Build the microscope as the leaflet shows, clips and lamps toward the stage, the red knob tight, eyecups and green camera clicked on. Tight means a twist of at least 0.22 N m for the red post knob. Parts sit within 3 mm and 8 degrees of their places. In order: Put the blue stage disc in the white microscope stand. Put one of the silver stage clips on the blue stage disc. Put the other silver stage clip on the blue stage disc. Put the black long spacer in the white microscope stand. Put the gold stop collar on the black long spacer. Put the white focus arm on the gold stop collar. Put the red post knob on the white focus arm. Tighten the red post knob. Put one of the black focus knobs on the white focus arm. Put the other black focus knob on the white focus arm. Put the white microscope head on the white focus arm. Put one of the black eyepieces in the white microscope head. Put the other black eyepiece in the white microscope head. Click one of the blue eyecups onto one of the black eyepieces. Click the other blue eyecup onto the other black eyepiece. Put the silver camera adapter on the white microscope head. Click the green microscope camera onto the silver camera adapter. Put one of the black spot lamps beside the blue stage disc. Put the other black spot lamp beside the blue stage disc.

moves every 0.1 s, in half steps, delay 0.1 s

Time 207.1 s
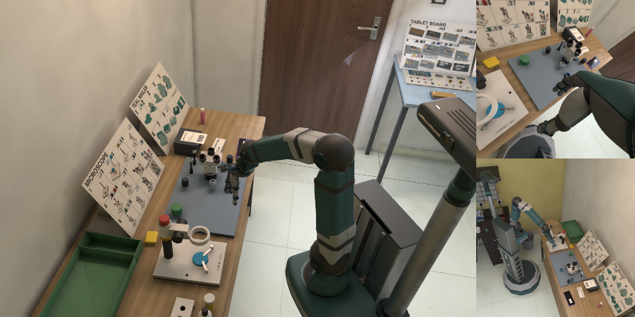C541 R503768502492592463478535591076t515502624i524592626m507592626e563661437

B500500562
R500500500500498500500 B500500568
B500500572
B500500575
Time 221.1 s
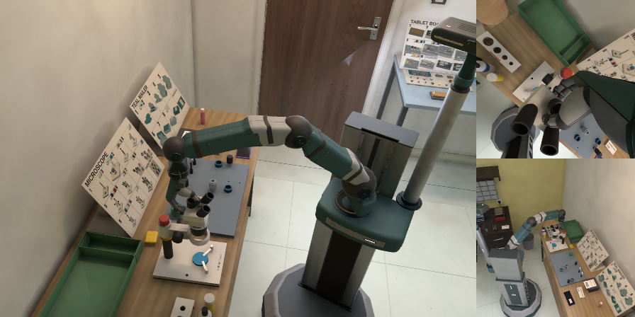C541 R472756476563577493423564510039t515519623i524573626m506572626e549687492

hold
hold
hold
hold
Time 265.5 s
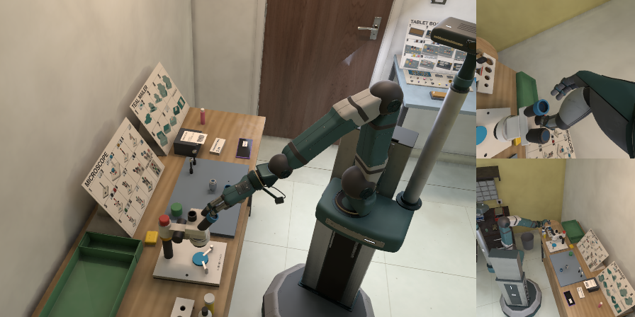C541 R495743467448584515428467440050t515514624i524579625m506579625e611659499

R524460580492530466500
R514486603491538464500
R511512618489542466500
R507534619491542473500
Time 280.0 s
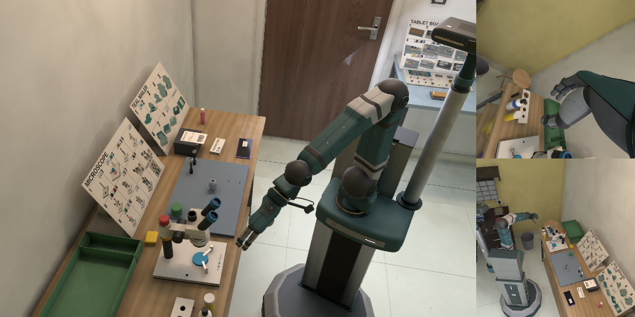C541 R517740431467595503440482422046t515516624i524578625m506578625e616660502

R520498458499490499500
R513498473499494499500
hold
R503500494
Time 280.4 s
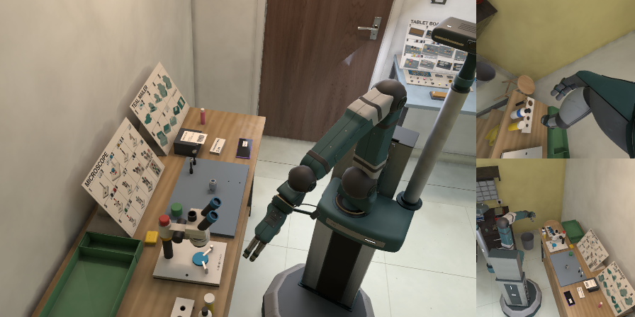C541 R521739424469595501444482419046t515516624i524578625m506578625e613659501

hold
hold
hold
B500500496
B500500489
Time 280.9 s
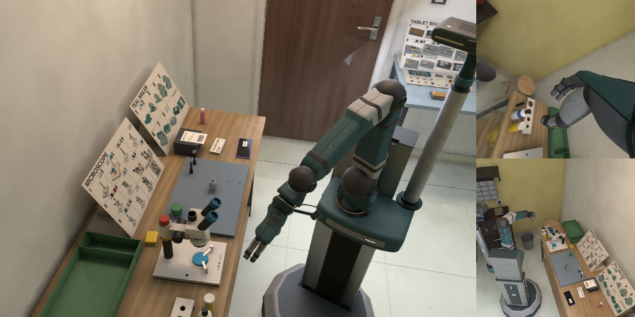C541 R521739423469595501444482419046t515516624i524578625m506578625e613659501

B500500481
B500500474
B500500466
R499500501 B500500459
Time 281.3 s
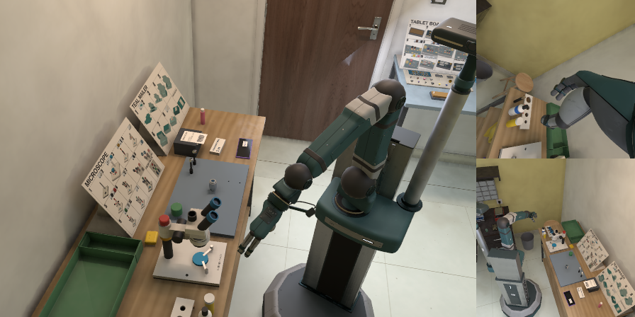C541 R517739429469595502440482422046t515516624i524578625m506578625e613659501

B500500453
B500500447
B500500441
B500500435
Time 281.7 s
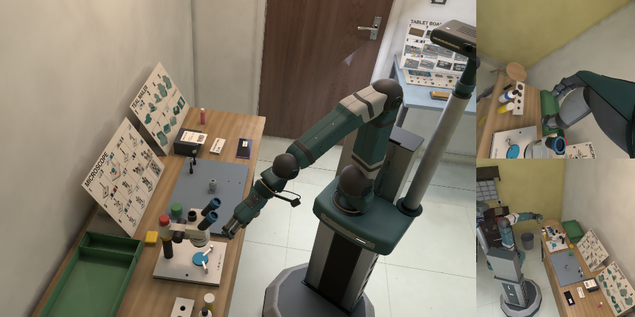C541 R506739444470595507430482431046t515516624i524578625m506578625e611659502

B500500431
R500500503 B500500427
B500500424
B500500421
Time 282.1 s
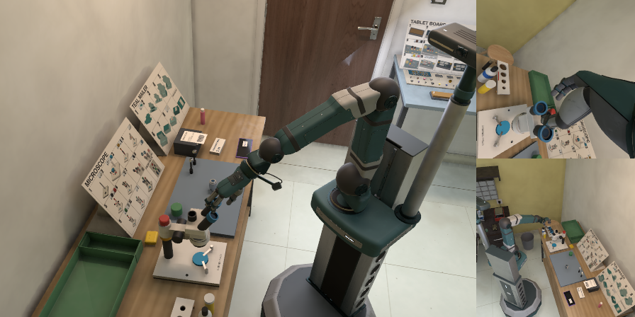C541 R494739469472595513417482447046t515516624i524578625m506578625e609659504

R500500500500500500500 B500500420
B500500418
B500500417
R499500501 B500500417
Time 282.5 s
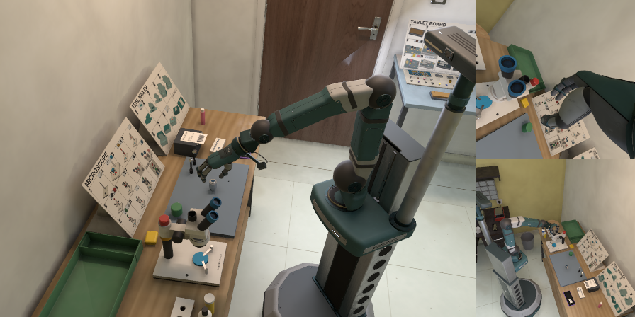C541 R487739501476595519406482469046t515516624i524578625m506578625e608659507

B500500419
B500500420
B500500422
B500500426
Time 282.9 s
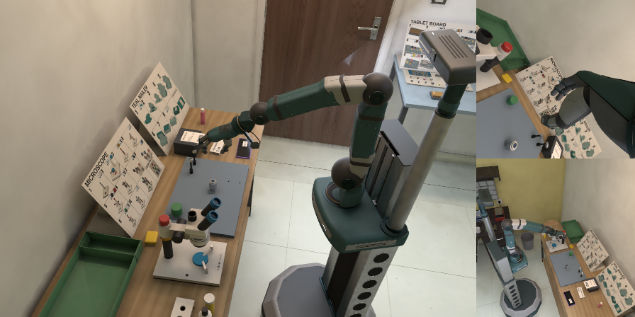C541 R489739534481595525402482494046t515516624i524578625m506578625e606659510

B500500429
B500500433
B500500439
B500500444
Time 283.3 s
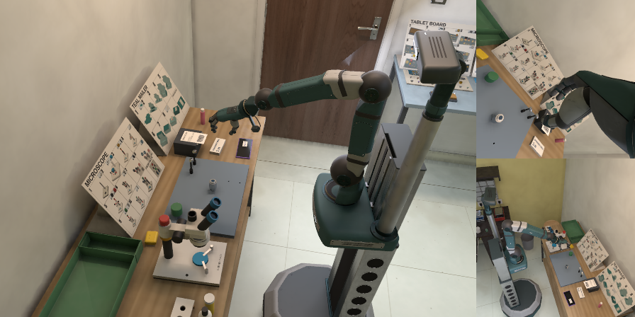C541 R497739562487595528403482515046t515516624i524578625m506578625e606659513

R501500499 B500500450
B500500456
R500500500 B500500463
B500500471
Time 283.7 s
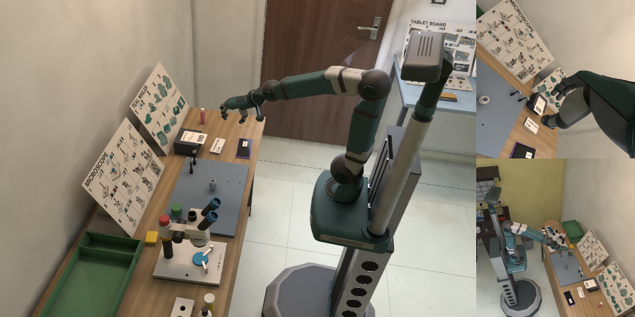C541 R506739581492595530406482530046t515516624i524578625m506578625e607659514

B500500478
R500500500 B500500485
R499500499
B506500499
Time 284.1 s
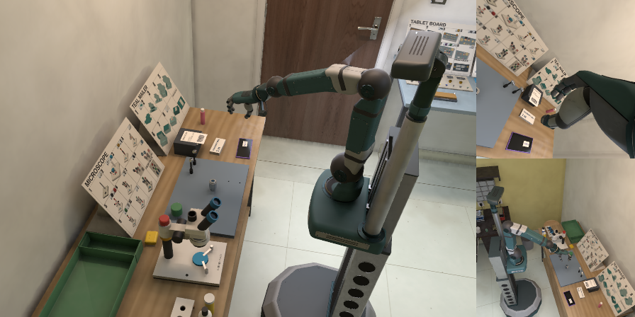C541 R511739589494595530409482537046t515516624i524578625m506578625e607659515

B518500500
B528500500
B527500501
B516500500
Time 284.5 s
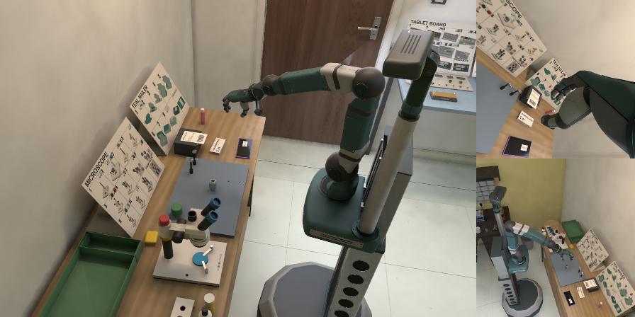C541 R505739591494595530409482537046t515516624i524578625m506578625e600659518

B504500495
B499500486
B499500482
B500500489
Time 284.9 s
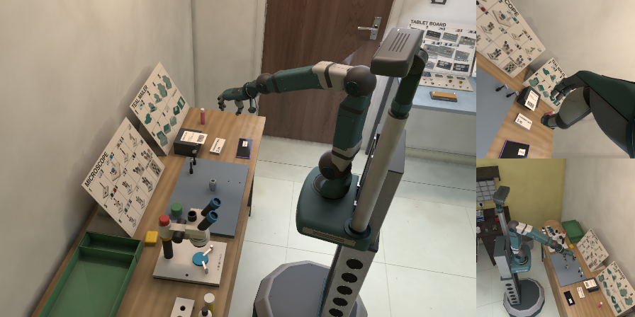C541 R503739594494595531410482539046t515516624i524578625m506578625e597659519

hold
hold
hold
hold
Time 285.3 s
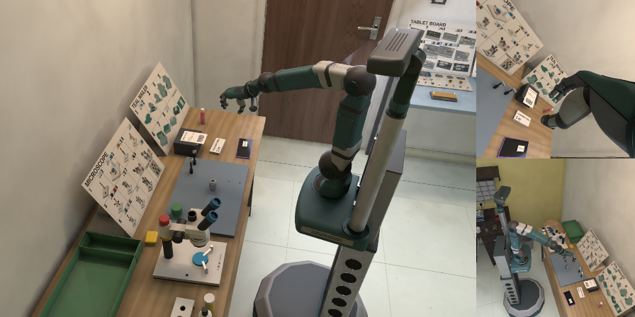C541 R504739596495595531410482540046t515516624i524578625m506578625e597659519

R486526477500494500500
R474554453499486499500
R466574441497482494500
R461588437496480493500
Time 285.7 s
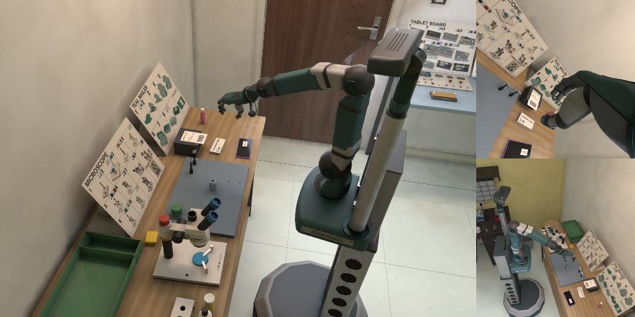C541 R501745591494595530408483536046t515516624i524578625m506578625e595659521

R461596437496480493500
R464598437496480493500
R464602440497480491500
R464602443497480491500
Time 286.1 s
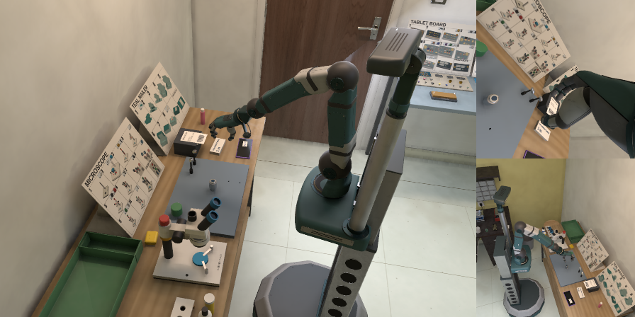C541 R493768577496596527403490521046t515516624i524578625m506578625e579661529

R467600446499482490500
R471598453499484490500
R478590466499488493500
R485578476500492494500
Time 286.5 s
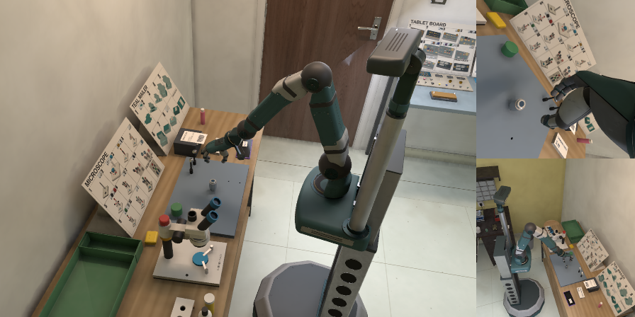C541 R487790567500597526400498508046t515516624i524578625m506578625e561668535

R492562486500494497500
R496550493500498500500
R499534496
R500520497
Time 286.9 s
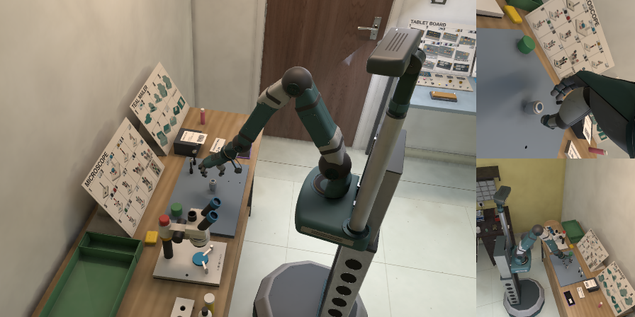C541 R485802565501597526400500505046t515516624i524578625m506578625e553673538

R501508499
hold
hold
R500522500
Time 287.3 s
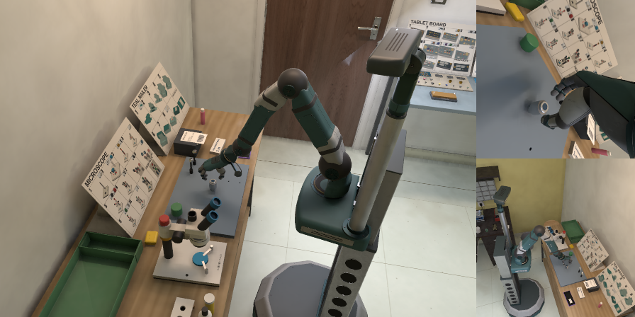C541 R485805565501597526400500505046t515516624i524578625m506578625e551674539

R500544500
R499544501
R500530500
R501516499
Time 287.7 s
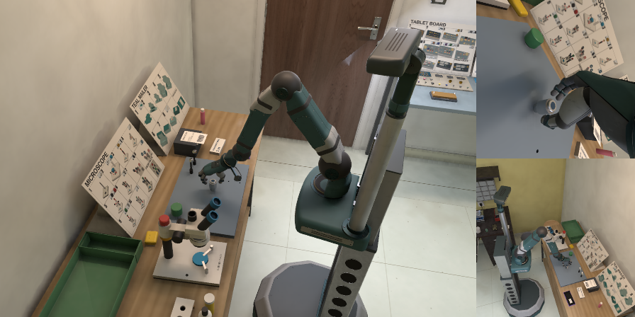C541 R485812565501597526400500505046t515516624i524578625m506578625e545678541

hold
hold
hold
hold
hold
